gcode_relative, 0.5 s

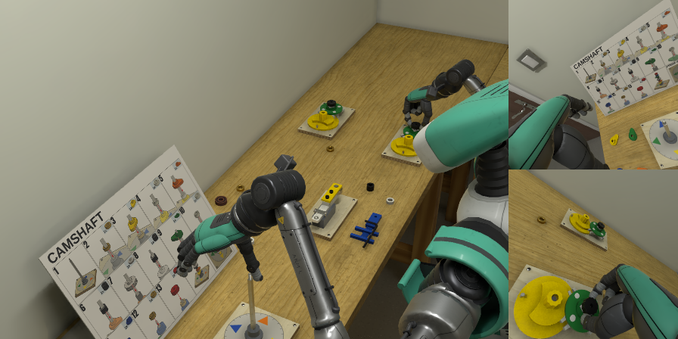R 441 -537 60, 1 -1 -100, 98 -21 1, 15, tips 14 26 125, 15 67 126, 7 45 70, -10 42 62, -22 41 55. L 408 433 303, 0 0 -100, -97 -26 0, 96, tips 15 12 123, 21 -106 124, 4 -106 125, -13 -107 122, -28 -104 102. Base. Camera -103 1051 1059, 47 -67 -57, -83 -55 -4

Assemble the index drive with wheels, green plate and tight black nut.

T1 G91 G1 X0.0 Y0.0 Z0.0 A0.0 B0.0 C0.0 S6.3
T1 M100 (thumb) -17.2 8.2 -0.2
T1 M100 (index) 16.4 -7.8 -0.3
